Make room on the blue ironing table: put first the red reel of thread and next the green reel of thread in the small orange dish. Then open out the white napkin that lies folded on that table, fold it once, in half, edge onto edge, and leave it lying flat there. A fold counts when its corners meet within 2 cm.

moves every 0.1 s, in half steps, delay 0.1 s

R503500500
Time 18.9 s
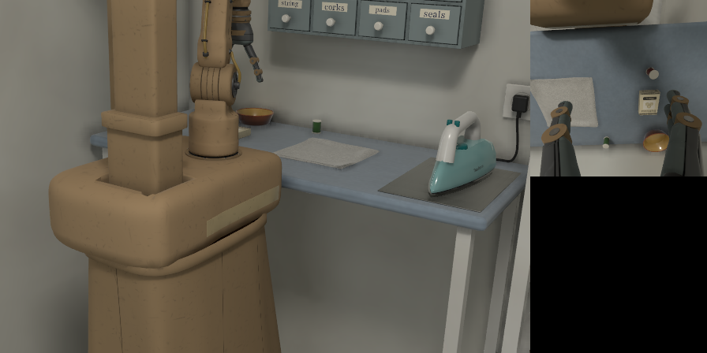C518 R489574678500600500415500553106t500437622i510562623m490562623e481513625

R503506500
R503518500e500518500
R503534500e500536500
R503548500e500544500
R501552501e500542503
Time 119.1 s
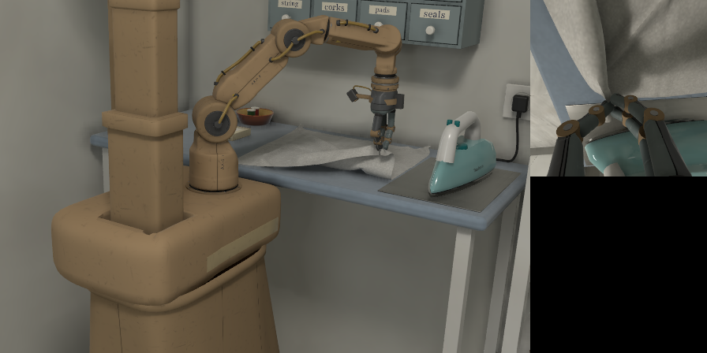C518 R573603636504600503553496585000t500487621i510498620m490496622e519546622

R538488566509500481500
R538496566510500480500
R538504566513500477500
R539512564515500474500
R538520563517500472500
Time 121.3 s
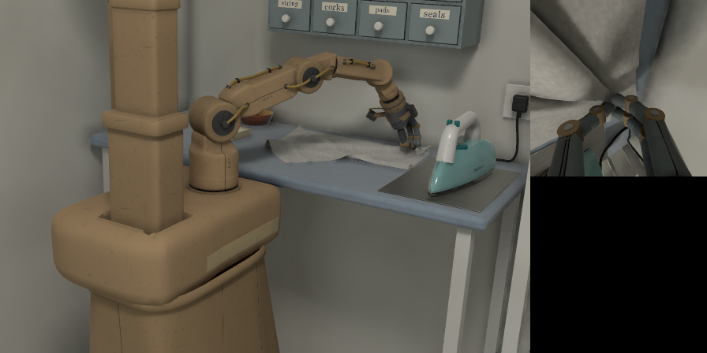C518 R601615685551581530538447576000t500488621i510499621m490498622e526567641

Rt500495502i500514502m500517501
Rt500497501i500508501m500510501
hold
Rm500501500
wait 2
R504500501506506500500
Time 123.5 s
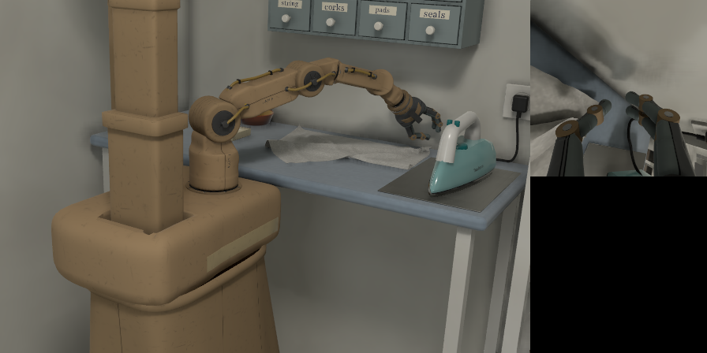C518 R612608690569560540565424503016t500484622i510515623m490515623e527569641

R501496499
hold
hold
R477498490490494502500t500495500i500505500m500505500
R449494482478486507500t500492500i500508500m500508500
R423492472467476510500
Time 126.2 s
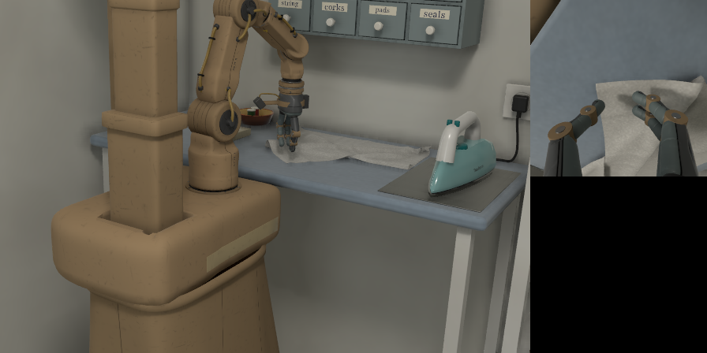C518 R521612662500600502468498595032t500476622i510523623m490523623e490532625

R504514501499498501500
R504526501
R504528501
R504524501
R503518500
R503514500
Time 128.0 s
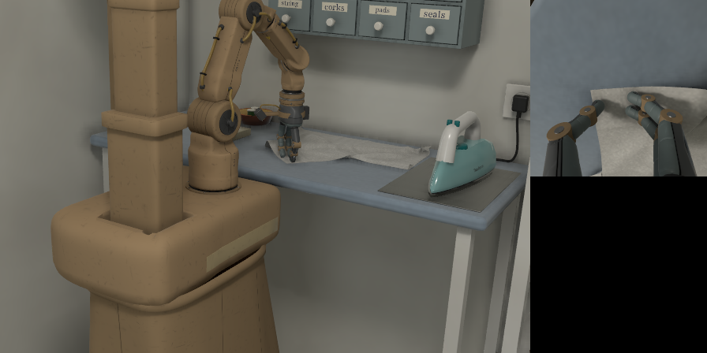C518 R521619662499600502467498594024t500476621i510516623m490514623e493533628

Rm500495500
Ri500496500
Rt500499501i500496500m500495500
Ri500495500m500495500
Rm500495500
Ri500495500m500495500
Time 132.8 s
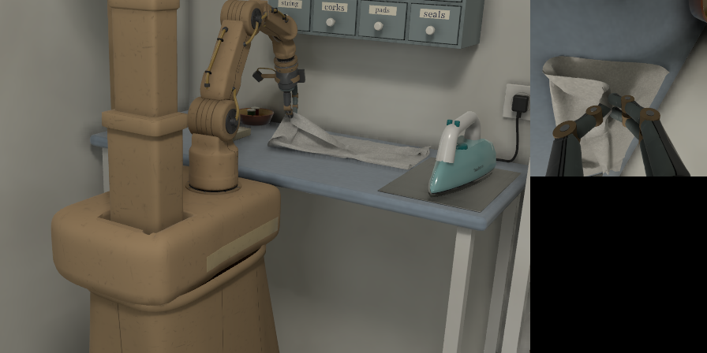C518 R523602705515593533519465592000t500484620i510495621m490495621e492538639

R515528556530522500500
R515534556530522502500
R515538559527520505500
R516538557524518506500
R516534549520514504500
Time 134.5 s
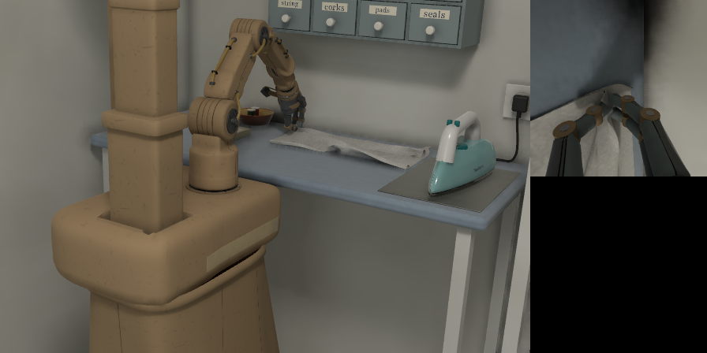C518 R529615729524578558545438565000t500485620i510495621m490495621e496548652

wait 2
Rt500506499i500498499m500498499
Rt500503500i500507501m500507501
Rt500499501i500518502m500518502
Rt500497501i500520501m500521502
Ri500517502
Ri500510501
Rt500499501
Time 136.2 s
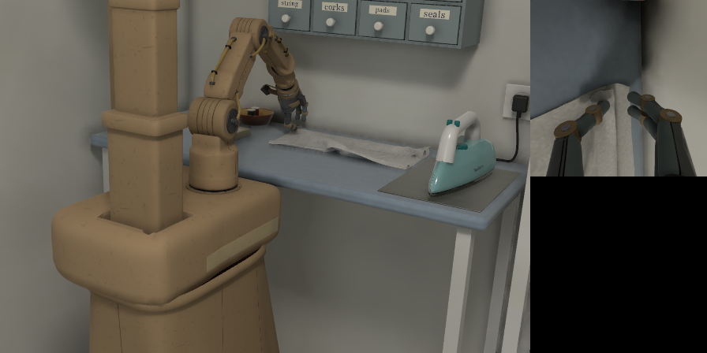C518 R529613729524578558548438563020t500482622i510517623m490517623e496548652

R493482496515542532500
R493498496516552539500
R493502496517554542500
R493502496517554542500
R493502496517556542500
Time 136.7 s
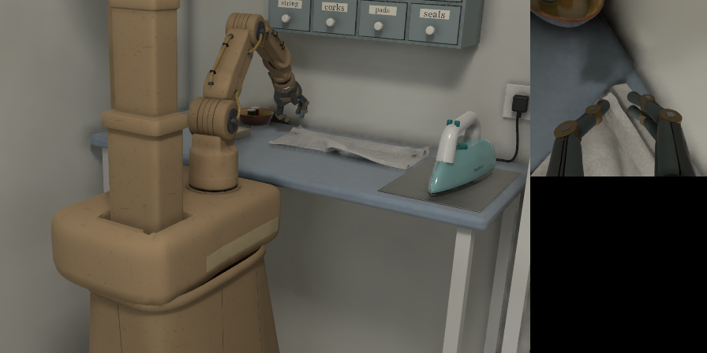C518 R526610728525578558585454526020t500482622i510517623m490517623e494545649

R491502498518556543500
R491500498519554541500
R493500496518554540500
R493502496516552539500
R494502498512538529500
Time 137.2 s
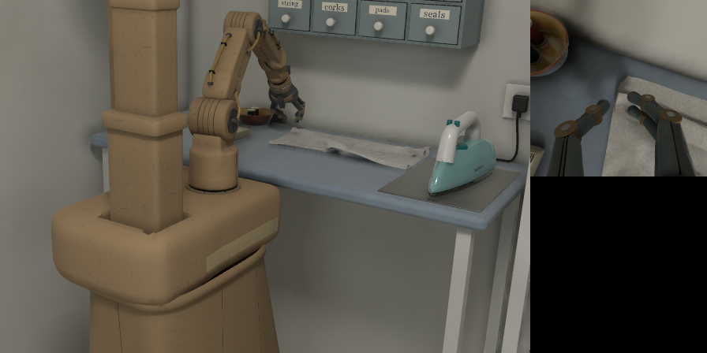C518 R524610727525577558596490472020t500482622i510517623m490517623e493544649

hold
R501500499502504504500
hold
R503500500500500500500
hold
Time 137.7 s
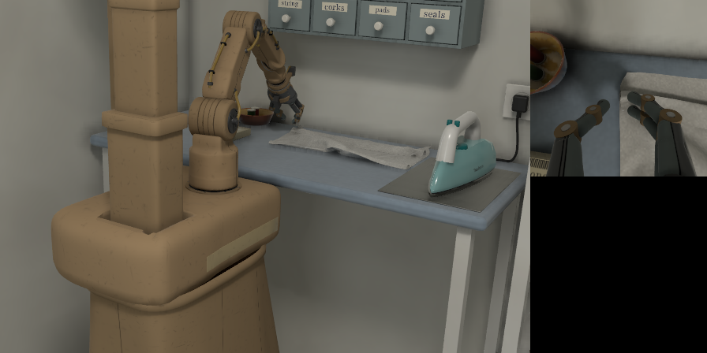C518 R523610727525577558592501461020t500482622i510517623m490517623e493544648

R501500499
R514500491500502500500
R534500477499508501500
R553498461496514502500
R567498452496518502500
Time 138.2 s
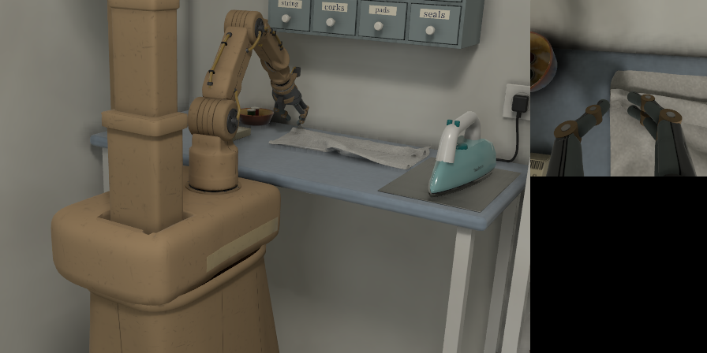C518 R528610724526578557590501457020t500482622i510517623m490517623e494543648

R576500447497520500500
R578502446497522500500
R578504446497520500500
R578510449496520502500
R571514453496520502500
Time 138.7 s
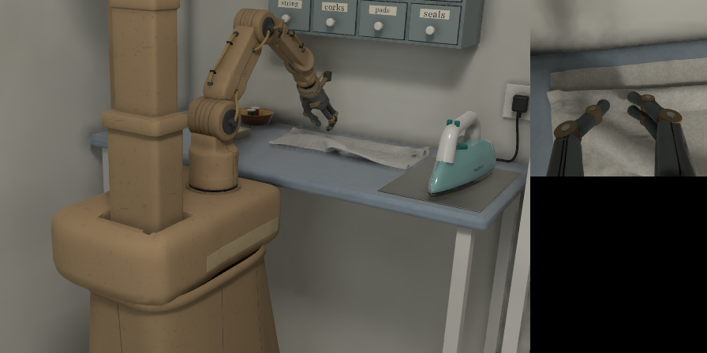C518 R548611709535580549581500441020t500482622i510517623m490517623e499542643

R560516462497516500500
R542520473499510499500
R523522486499506499500
R508518494
hold
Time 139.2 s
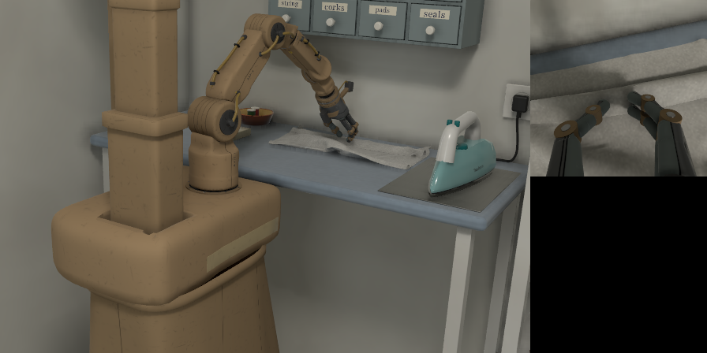C518 R559616702540581544574500433020t500482622i510517623m490517623e505545642

hold
hold
R503504500
R503506500
hold
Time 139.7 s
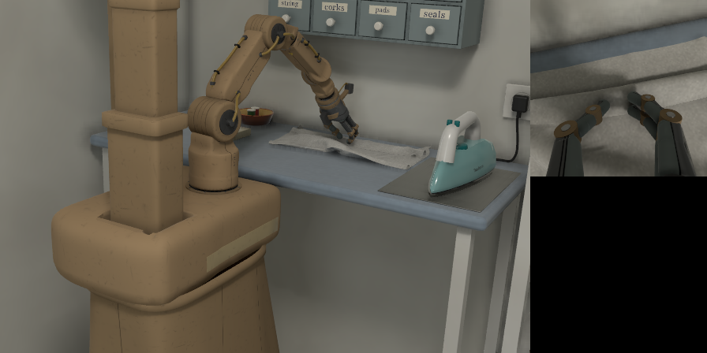C518 R559617702540581543574499433020t500482622i510517623m490517623e506545642

R500502500
hold
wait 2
R503502500
hold
hold
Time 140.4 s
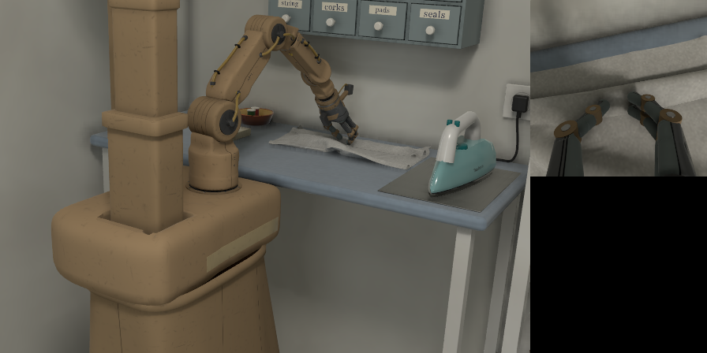C518 R559618702540581543574499433020t500482622i510517623m490517623e506545643

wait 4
R501502499
R501504499
R503502500
R504502504
R506502508
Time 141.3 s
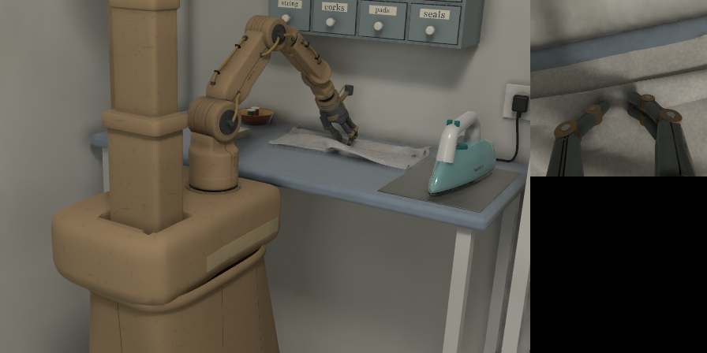C518 R559618702540581543574499433020t500482622i510517623m490517623e506545643

R508502512
R511502515
R511500512
R508500509m500501501
R503502503
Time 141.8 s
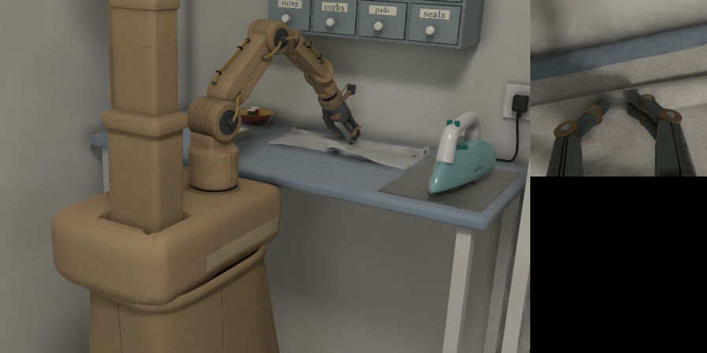C518 R561618705540581543574499433020t500482622i510517623m490517623e507548645

hold
hold
R506502505
R511502512
R512502516
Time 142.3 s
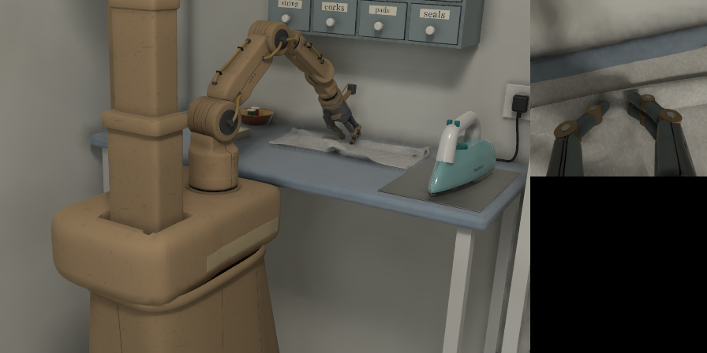C518 R561618706540581543574499433020t500482622i510517623m490517623e507548645

R511502515
R511502515
R509502514
R508502509
hold
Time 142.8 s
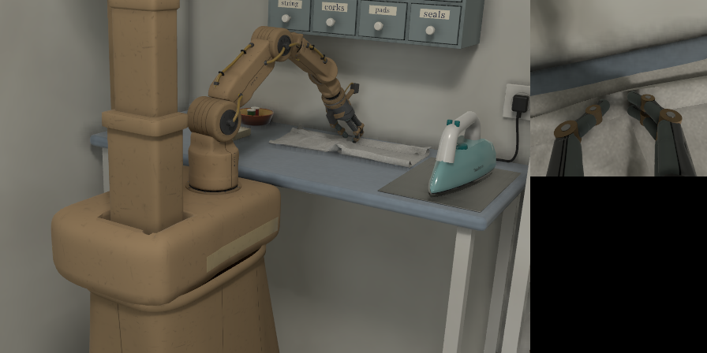C518 R564618710540581543574499433020t500482622i510517623m490517623e509552648

hold
R500502494
R495502488
R492502482
R490502481m500501501
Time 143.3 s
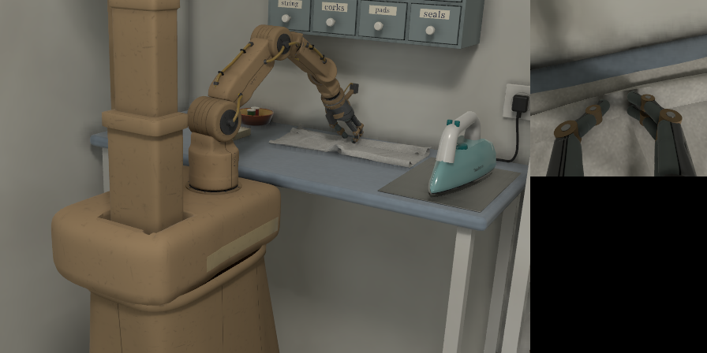C518 R563618708540581543574499433020t500482622i510517623m490516623e509551647

R490502481
R490502481
R492502482
R494500486
R499484489
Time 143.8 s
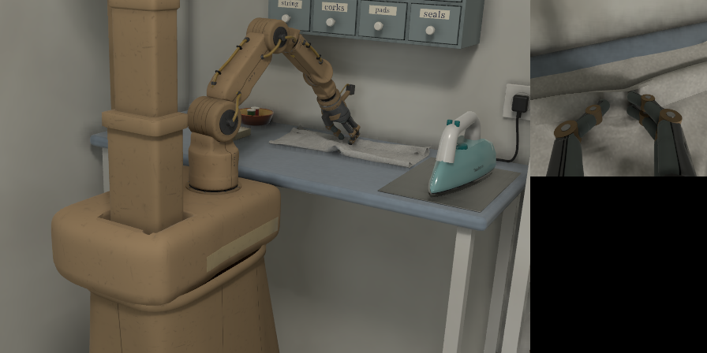C518 R560618704540581543574499433020t500482622i510517623m490516623e507547644

R506470487496502502500m500502500
R516476476490504499500m500500499
R525490466484508497500
R526498464484508497500
R521502470486506498500
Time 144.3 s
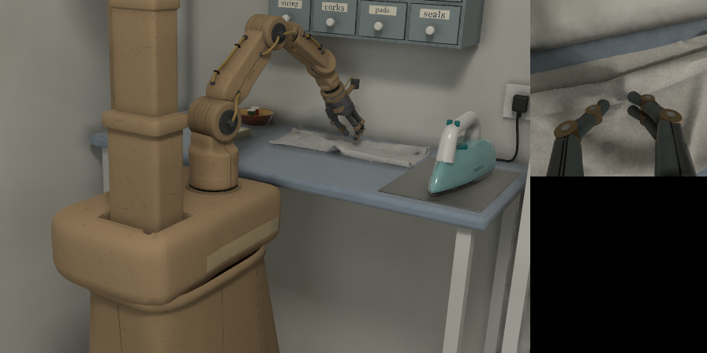C518 R563613697542584535572493430020t500482622i510517623m490517623e506545642

R510502482
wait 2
R503500500
hold
R503502500t500498500i500502500m500503500
R504510504500502500500t500493500i500507500m500507500
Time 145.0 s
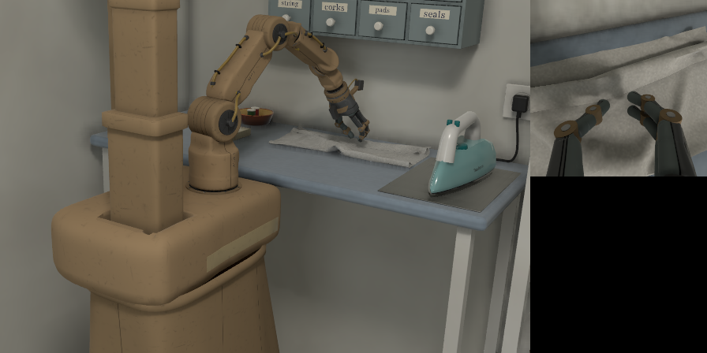C518 R565614694544585530570489430020t500482622i510517623m490517623e507545641

R508518509500504500500
R508520509
R505520507500502500500
R503516503
R501512501
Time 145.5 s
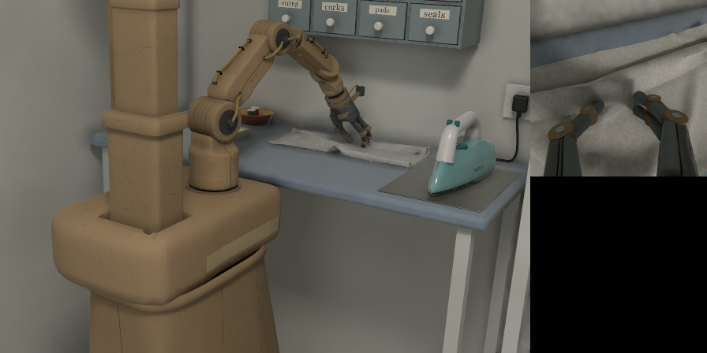C518 R566618696544585529568489428033t500475623i510524624m490523623e508548644

R503508500
Rt500499500
hold
hold
R504506498501500501500
R504506498503500503500t500498501
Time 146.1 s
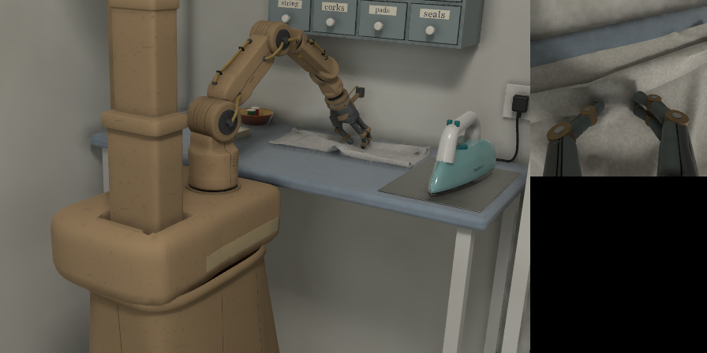C518 R566619696544585530569489428033t500476622i510524624m490523623e509548644

hold
Rm500501501
hold
hold
R503506503503514500500t500492500i500506500m500508501
R503506503504526498500t500489500i500508500m500511501
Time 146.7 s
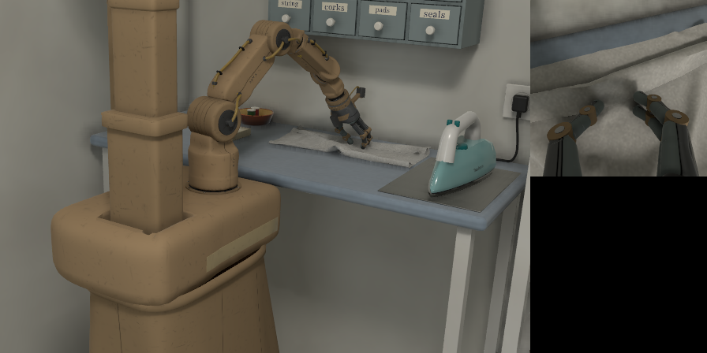C518 R567619696544584531568491427034t500475622i510524624m490523623e509548644

R503506503503530497500t500488500m500513501
R504506504504530496500t500491500m500512501
R506506505505528494500t500493500m500510500
R506506505504528496500
R504506504504526496500t500503500i500497499m500499500
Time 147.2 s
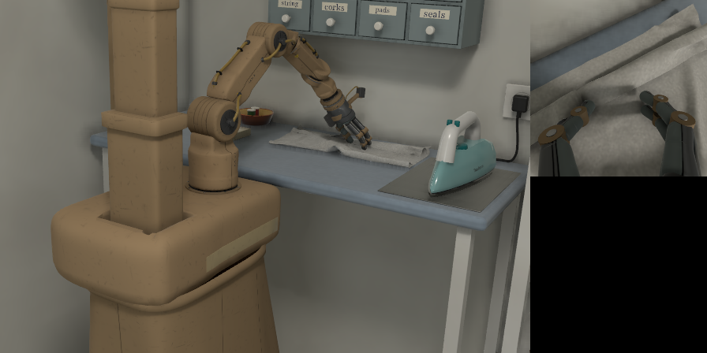C518 R567619697555581521546492412054t500464622i510531624m490534623e507549647

R504506504502524494500t500510500i500493499m500492500
Rt500515498i500490498m500487499
R503504500500506500500t500513498m500487499
R501504501501502501500i500494499m500487498
Rt500503500m500490499
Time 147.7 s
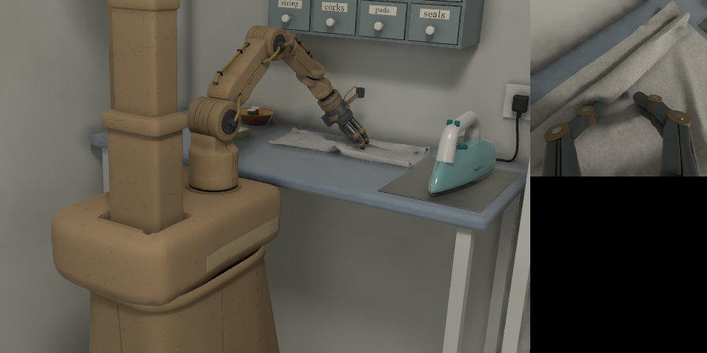C518 R568619698560579514533492406035t500476621i510523622m490530623e506552650

Rt500493502i500507502m500499501
R503504500t500490502i500510502m500505502
Ri500510501
Rm500506501
Rm500507501
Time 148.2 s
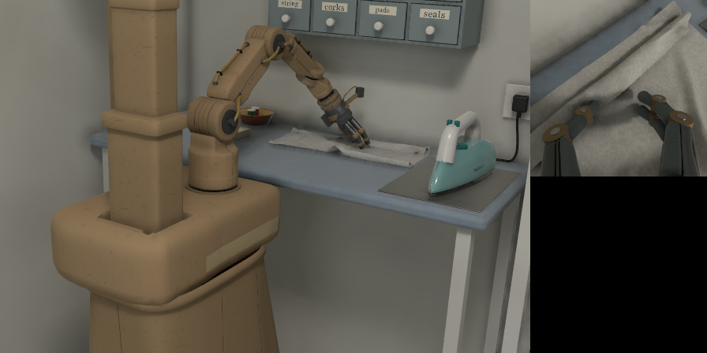C518 R567619698560579515533492406045t500469622i510530623m490528623e506552650

hold
Rm500508501
R503500500500500500500
Rm500508501
hold
Rm500499500
Rt500498500i500501500m500499500
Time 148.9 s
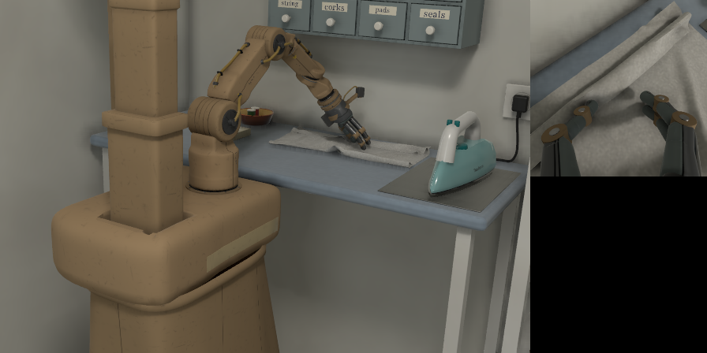C518 R567619698560579514533492406051t500468622i510531623m490536624e506552650

R501502499500502500500t500493500i500507500m500505500
R503506500500504500500t500490500i500510500m500509499
R504506501501506499500m500510499
R504506501501510499500t500493500m500510499
R504506504501514496500t500493500m500503500
R504504504501516496500t500493500m500498500
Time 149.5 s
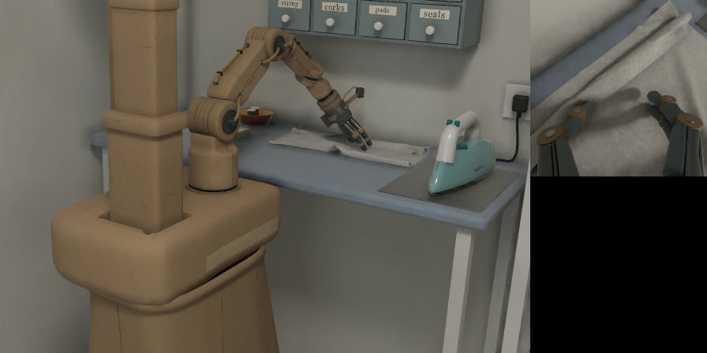C518 R568619698561578512529493404066t500461622i510541623m490544623e506553651

R505504507501518496500
R505504507501518493500t500495500
R504504504501516493500
R504504504501514493500t500498500m500497501
R503504503501510496500t500500499
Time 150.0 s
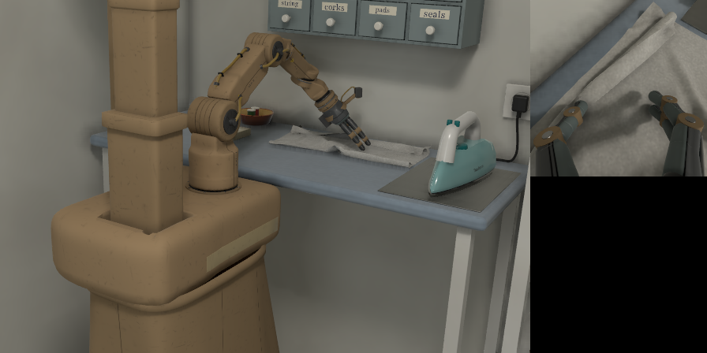C518 R568619699567574504513493401073t500455622i510541623m490543623e505556655

Rt500501500m500496501
Rt500503500i500498500m500497500
Rt500508500i500495500m500494500
Rt500512500i500491500m500491500
Rt500513500i500491500m500489500
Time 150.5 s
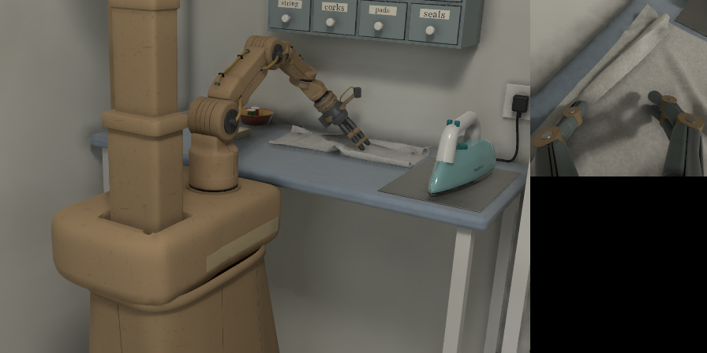C518 R568619699568573501509493401070t500457622i510540623m490544623e505558656

Rt500508500i500494500m500490500
Rt500502500i500498500m500492500
R503504503t500503500i500496500m500490500
Rt500502500
R503500500500500500500t500501500
Rt500501500i500497500m500491500
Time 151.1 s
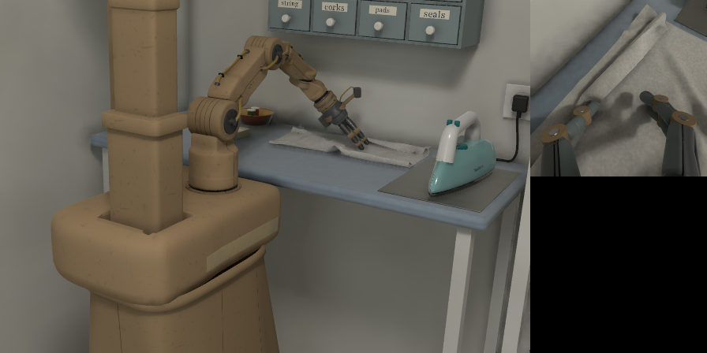C518 R568619699568573501509493401051t500469622i510530623m490539623e505558656

R501502501t500502500i500497500m500493500
Rt500503500
R503500500500500500500i500497500m500494500
Rt500503500
Ri500497500m500495500
Rt500503500i500497500m500496500
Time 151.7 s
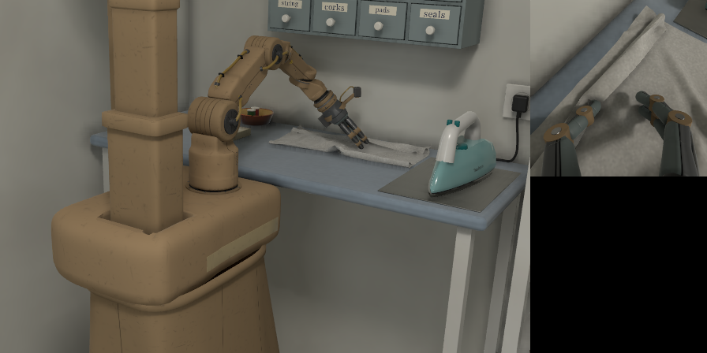C518 R568619699569573500509492401041t500472622i510526623m490530623e505558656

Rm500495500
R501502501t500500501i500500501m500498500
R501506501501502501500t500488502i500512502m500510502
R503508503501504499500t500475501i500527501m500523501
R504508504501508496500t500471499i500531499m500528500
R506508502501512496500t500479499m500531499
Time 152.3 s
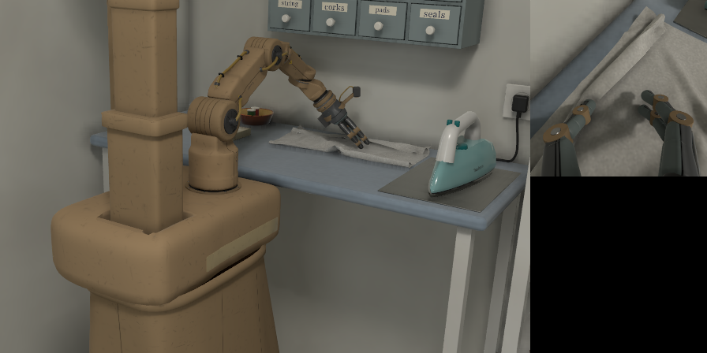C518 R568618700570572499507492401062t500460624i510539625m490534624e505559657

R506508502501512496500t500485498m500526496
R506506505502510494500t500488497m500512497
R505506507501510493500t500490497m500501500
R505506507498510493500t500492497m500496501
R504504504498510493500m500495501
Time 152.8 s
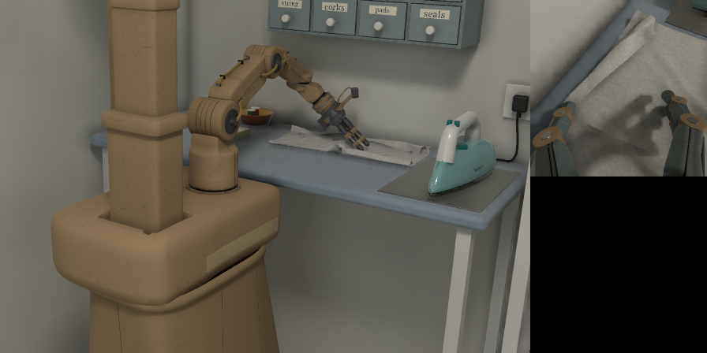C518 R569619701573568493497494400104t500440621i510556623m490561622e504563660

R506502502498510493500
R504504504500508494500m500497501
R503504503501504496500t500501500m500497501
R501502501500502497500t500502501
Rt500503501m500496501
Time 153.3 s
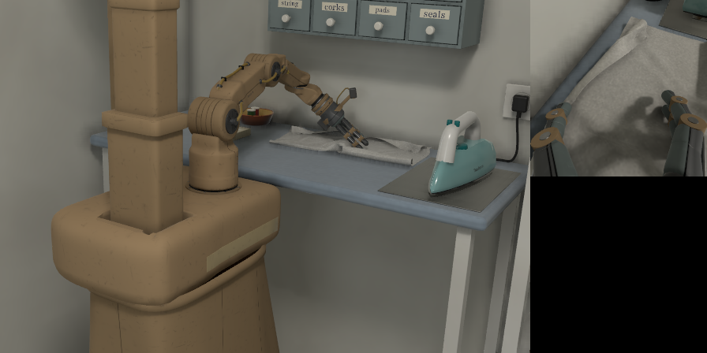C518 R570619702576564488490494401106t500437620i510556623m490559622e504569662

R503502500t500504501m500496501
Rt500504501m500496501
Rt500505502m500496501
hold
Rt500504502m500496502
Rt500504502
hold
Rt500504501m500496501
hold
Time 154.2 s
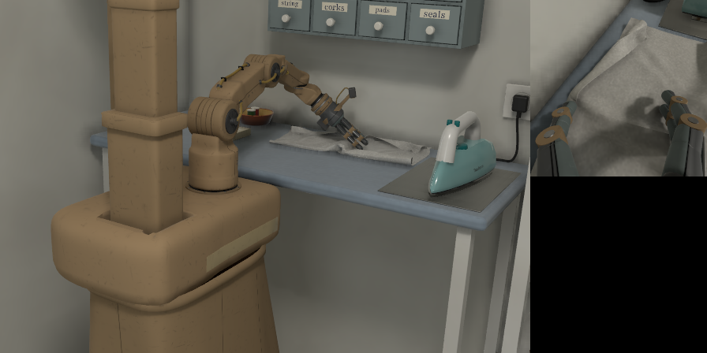C518 R570619702576564488490494401100t500442623i510556623m490557624e504569662

hold
hold
hold
R502482494504496498500t500498501i500504500m500502501
R503462487508490499500t500495500i500506500m500505501
R504466477502476510500t500493500m500507500
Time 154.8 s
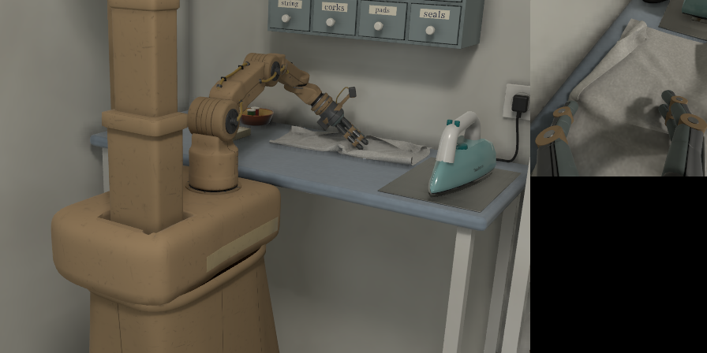C518 R570618702577563490491495401098t500444623i510557623m490555624e504567662

R501482469496464520500t500495499m500505499
R499488465496458523500m500502499
R499490465496456523500
R501492466494456522500
R501494469494456519500
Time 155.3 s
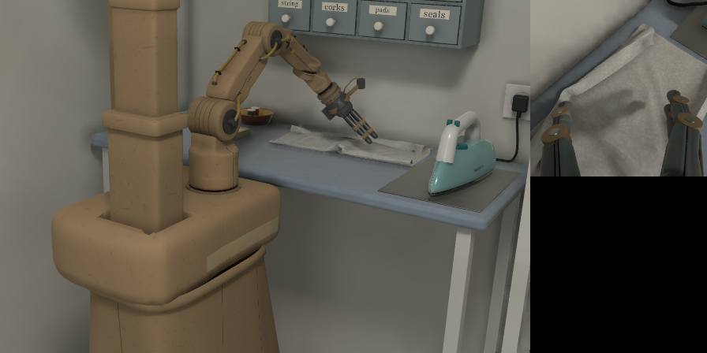C518 R569612694565575513524495403106t500437622i510563623m490562623e504548648

R500498473490456518500
R498500475485456516500
R497502479484456515500
R497502482484454515500
R497504482485454516500
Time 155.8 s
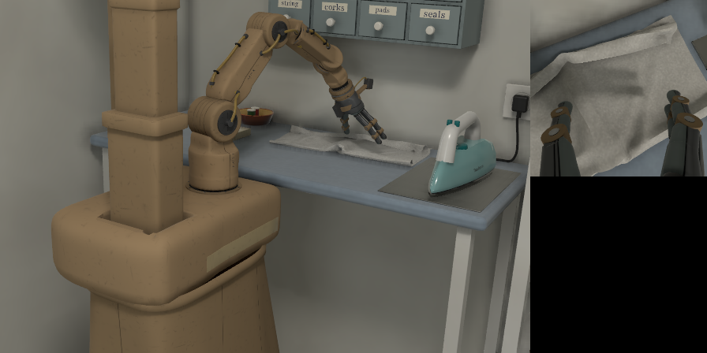C518 R568611687544586527561493421106t500437622i510562623m490563623e507543639

R497504482490454515500
R498502485492460512500
R498502487495468509500
R499502492498482506500
R501500496499494501500
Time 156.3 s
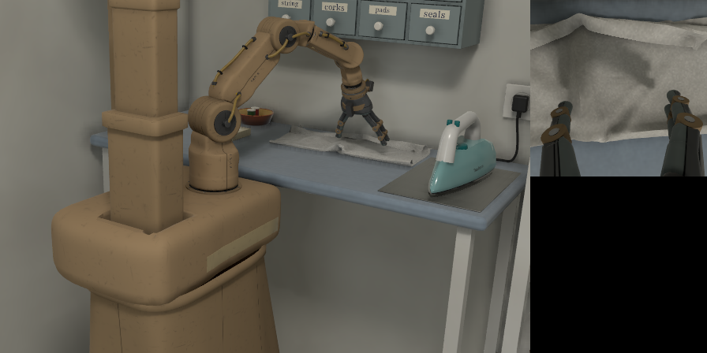C518 R567612683522592531587496450106t500437622i510562623m490563623e512546636

hold
hold
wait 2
R501502501
R500502500
R500502500
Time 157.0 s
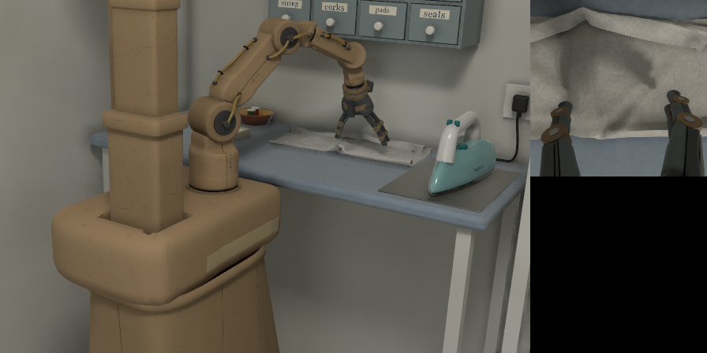C518 R567612683521593531588496453106t500437622i510562623m490563623e513546636

hold
hold
R503514500
R503526500
R501526499500498503500
R501522499
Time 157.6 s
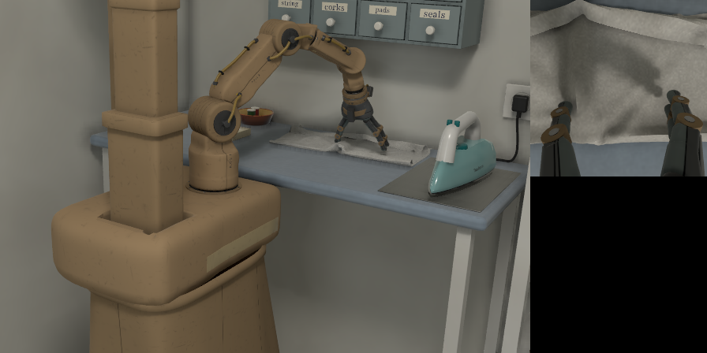C518 R567616683520593531588497453106t500437622i510562623m490563623e513547636

R501516499
R501512499
hold
R501502501
hold
hold
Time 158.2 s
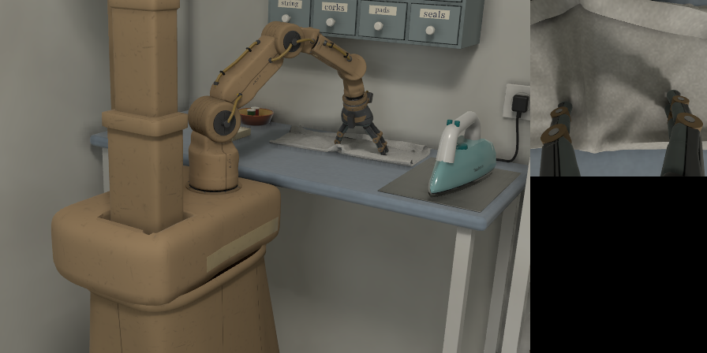C518 R567619683519593532588497454106t500436622i510562623m490563623e515548637

R500502497
R498502493501502499500
R495502490
R494502486m500499500
R491502484
R489502482
